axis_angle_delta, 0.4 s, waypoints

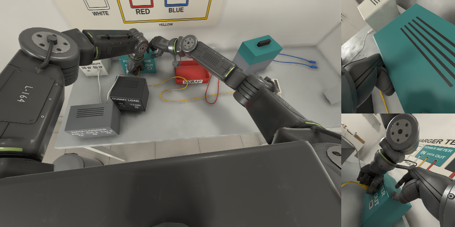R 647 22 116, 31 53 -79, 38 69 61, 4, tips 13 28 103, 13 53 105, 6 37 62, -8 34 56, -18 33 50. L 632 89 27, 14 -38 -92, -7 -93 37, 0, tips 10 -33 89, 16 -44 91, 5 -38 52, -9 -36 47, -18 -35 43. Base. Head -7 64. Camera 110 -7 560, 43 -5 -90, -12 -99 0

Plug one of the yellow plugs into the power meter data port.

right position: 0.0 0.0 -1.1; rotation: -0.40 0.89 0.22 0.6; gripper: 3.5; thumb: 0.6 -3.1 0.2; index: 0.0 0.0 0.0; middle: 0.0 -0.1 -0.1; ring: 0.0 0.0 0.0; little: 0.0 0.0 -0.1
left position: 0.6 0.3 0.2; rotation: -0.35 0.94 -0.04 0.5; thumb: 0.8 -1.9 -1.3; index: 0.5 1.9 -1.6; middle: 0.0 0.0 0.1; ring: 0.0 0.0 -0.1; little: 0.0 0.0 0.0
base: 0.0 0.0 0.0
